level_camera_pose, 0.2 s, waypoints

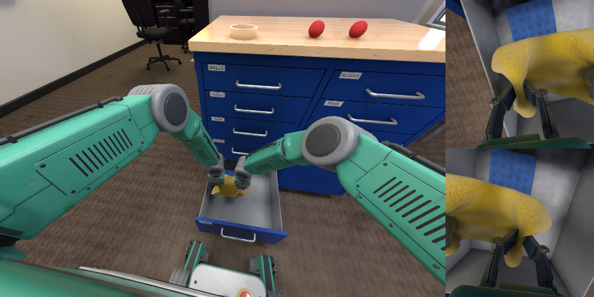R 95 706 378, 3 99 15, 98 0 -17, 8. L -27 706 399, 2 99 15, 98 0 -17, 8. Base. Camera 896, 0 74 68, 100 0 0
R524676345503599515598500483008 L493677350502599515598500483008 B500500500

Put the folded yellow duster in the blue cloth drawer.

R524689346503598518599500484005 L493690351503598518599500484005
